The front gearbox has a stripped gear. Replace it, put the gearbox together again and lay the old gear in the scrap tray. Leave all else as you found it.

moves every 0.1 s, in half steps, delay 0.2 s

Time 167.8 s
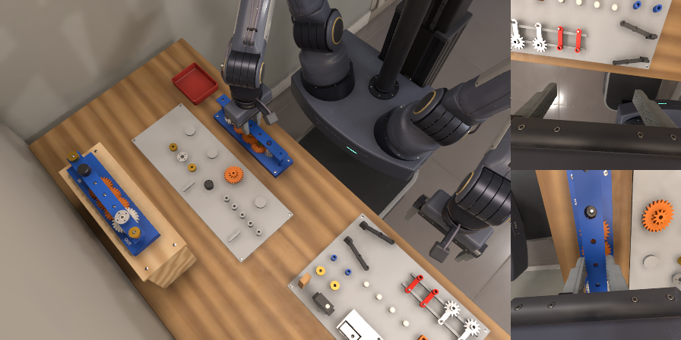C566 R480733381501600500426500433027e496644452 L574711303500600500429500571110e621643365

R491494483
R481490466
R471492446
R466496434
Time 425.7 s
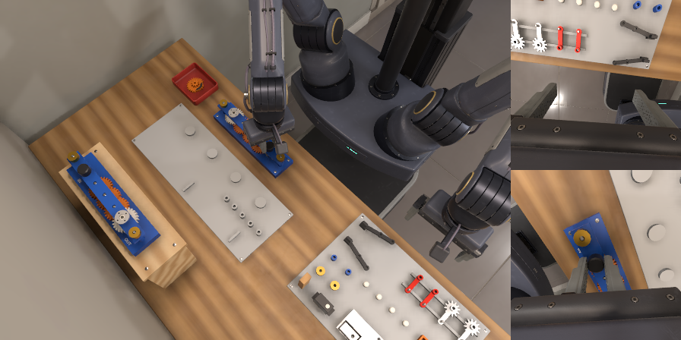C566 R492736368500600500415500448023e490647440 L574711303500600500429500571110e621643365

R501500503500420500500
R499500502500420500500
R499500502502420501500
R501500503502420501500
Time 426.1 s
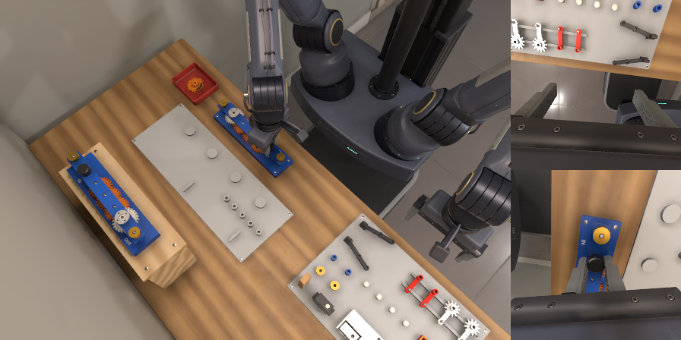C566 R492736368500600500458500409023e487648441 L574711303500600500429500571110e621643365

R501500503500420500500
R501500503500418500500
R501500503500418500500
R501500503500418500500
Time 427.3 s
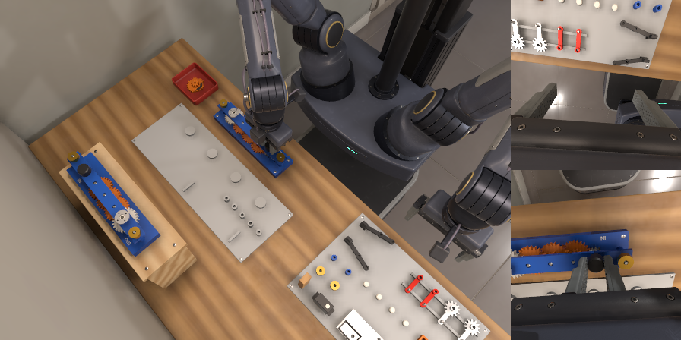C566 R492736368500600500568500426023e481652442 L574711303500600500429500571110e621643365

hold
hold
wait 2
R500490500
R500482500
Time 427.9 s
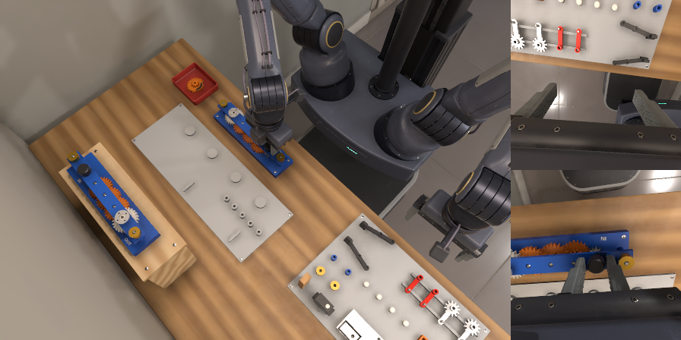C566 R492737368500600500568500426030e481652442 L574711303500600500429500571110e621643365

R502474501
R501466503500502500500
R501452510500508500500
R501440519500516500531
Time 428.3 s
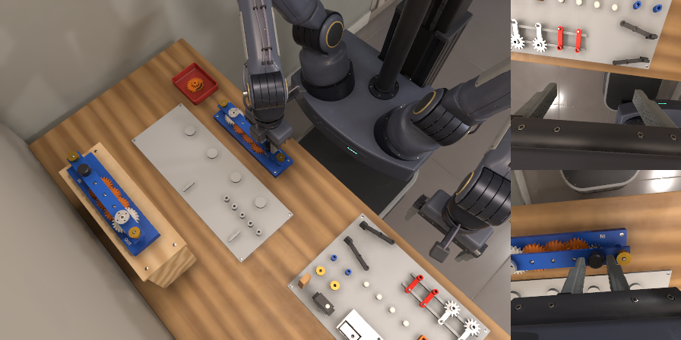C566 R492732368500600500567500426030e483651443 L574711303500600500429500571110e621643365

R501436531500524500500
R503442539500532500540
R504450546500536500540
R503460550500538500540
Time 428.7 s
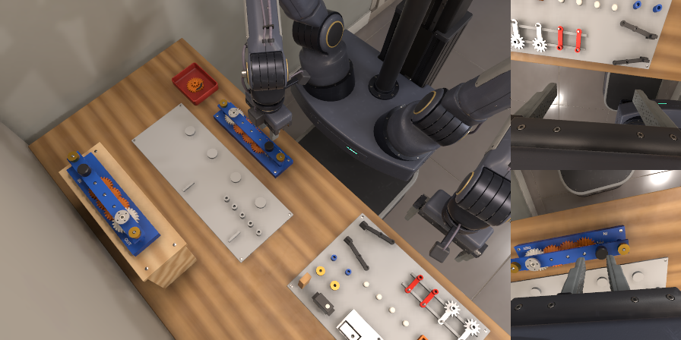C566 R492720373500600500555500416030e488647451 L574711303500600500429500571110e621643365

R501470554502538501540
R501478554502536501534
R501480554500536500500
R501480554500536500513
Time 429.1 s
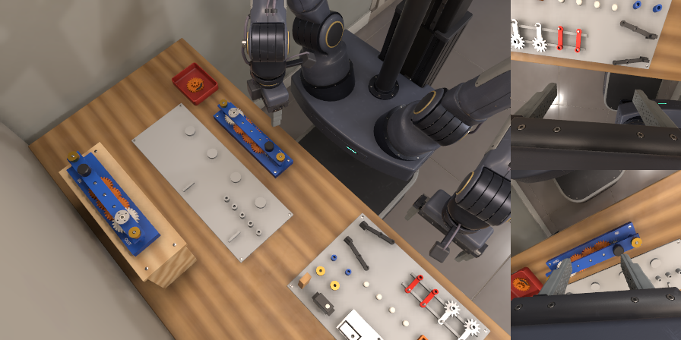C566 R492713384500600500530500405084e496644462 L574711303500600500429500571110e621643365

R502480557500538500500
R502482557501536498503
R500486544501526498500
R499490530500518500500
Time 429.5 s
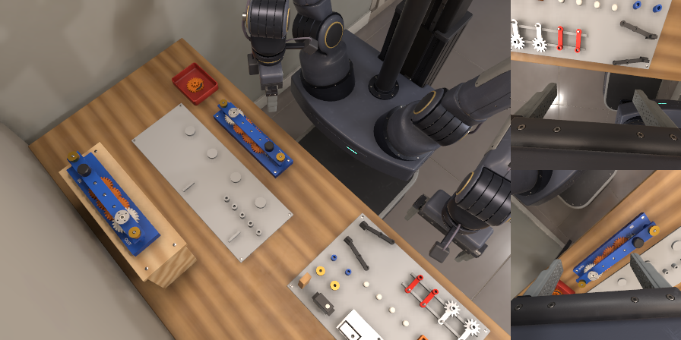C566 R492709395500600500504500400100e506643472 L574711303500600500429500571110e621643365

R501494514
hold
R499500502502500501500
hold
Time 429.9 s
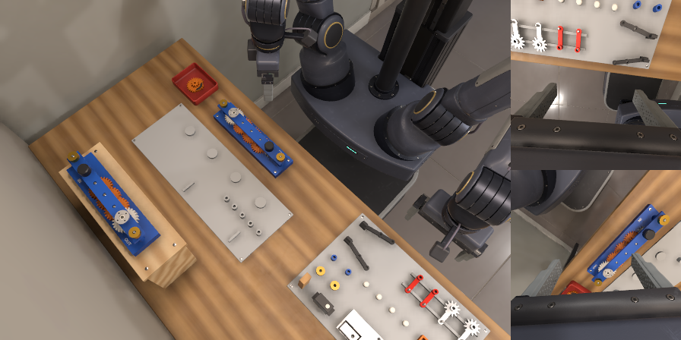C566 R492708399500600500496500400100e510643475 L574711303500600500429500571110e621643365

R502500501500500500500
hold
hold
hold
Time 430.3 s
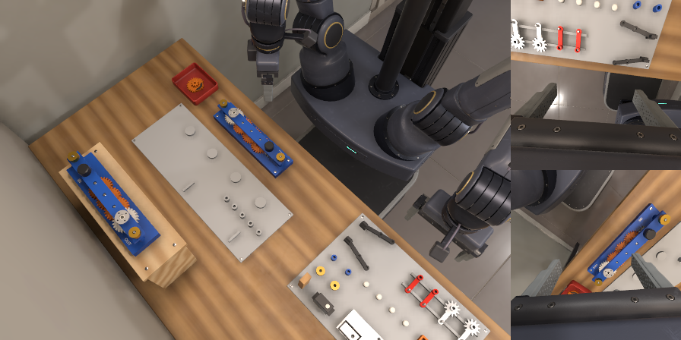C566 R492708399500600500495500400100e509643475 L574711303500600500429500571110e621643365

hold
hold
hold
hold
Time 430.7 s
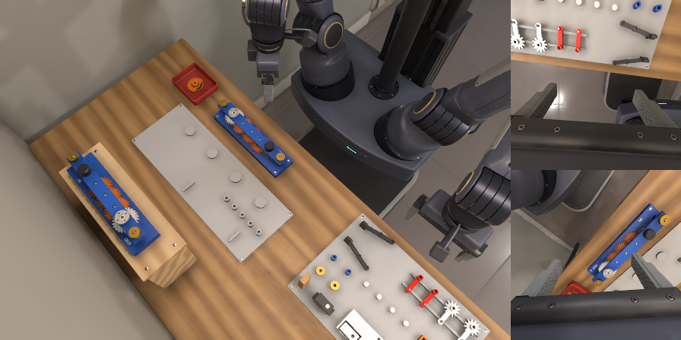C566 R492708399500600500495500400100e509643475 L574711303500600500429500571110e621643365

hold
hold
hold
hold
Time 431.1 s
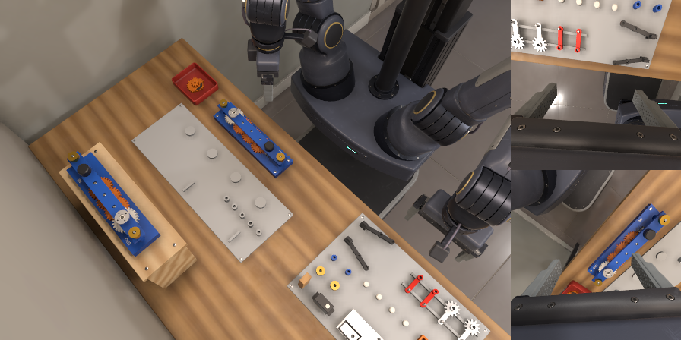C566 R492708399500600500495500400100e509643475 L574711303500600500429500571110e621643365

done
